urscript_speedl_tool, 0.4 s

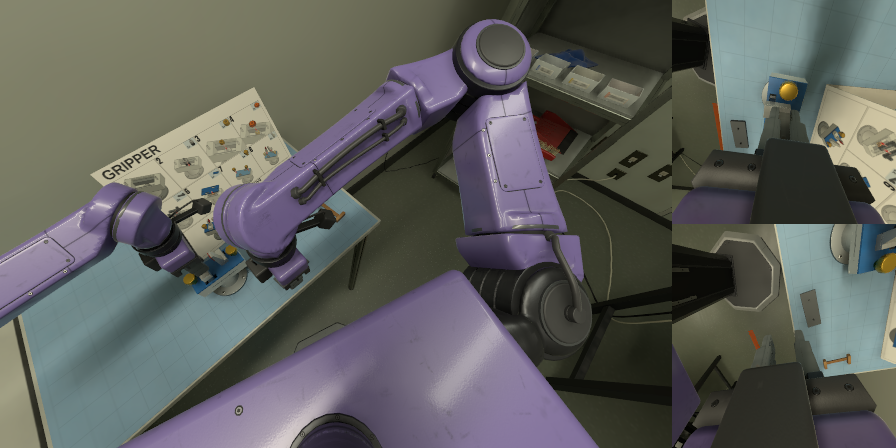R -91 440 143, 0 100 0, -67 0 75, 30. L -306 496 180, -1 100 -1, -68 0 73, 15. Camera 628, 0 87 50, 100 0 0

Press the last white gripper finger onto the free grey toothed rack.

speedl(in_tool([0.000, 0.000, 0.000, 0.00, 0.00, 0.00]), a=5) # right
rq_move(173) # right
speedl(in_tool([0.000, 0.000, 0.023, 0.00, 0.00, 0.00]), a=5) # left
rq_move(254) # left
